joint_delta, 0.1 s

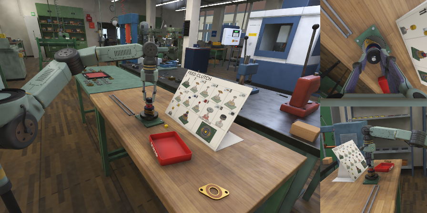R joints -59 114 88 77 67 97 -77, 770 174 1000, 0 0 -100, 84 -54 0, 34. Torso joints 618. Base. Camera 406 -575 1304, 46 80 -39, 87 -49 4

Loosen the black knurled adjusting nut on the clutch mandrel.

R500504504499496498217490 B500500500
